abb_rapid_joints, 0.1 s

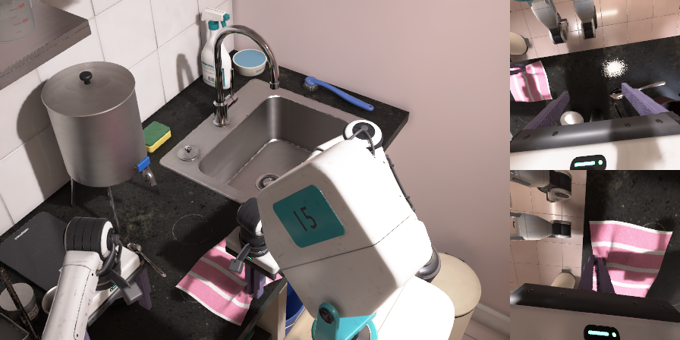R joints 102 49 -99 127 -85 86 -10, 357 -176 833, 3 -1 -100, 100 -5 3, 8. L joints 123 31 -96 91 -62 101 -119, 440 139 1027, 0 0 -100, 0 100 0, 128. Torso joints 248. Camera -92 471 1971, 41 -60 -69, -83 -55 -1
T_ROB_R: MoveAbsJ [101.6,48.9,-98.7,126.9,-85.5,85.5,-10.0], vmax, fine, tool0;
T_ROB_R: g_MoveTo 8.0;
T_ROB_L: MoveAbsJ [122.8,31.5,-95.8,90.9,-61.7,100.9,-119.2], vmax, fine, tool0;
T_ROB_L: g_MoveTo 128.0;
Set_torso [247.6];

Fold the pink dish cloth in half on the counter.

T_ROB_R: MoveAbsJ [101.7,48.9,-98.6,126.7,-85.2,85.8,-10.1], vmax, fine, tool0;
T_ROB_R: g_MoveTo 8.3;
T_ROB_L: MoveAbsJ [122.8,31.4,-95.8,90.9,-61.7,100.9,-119.3], vmax, fine, tool0;
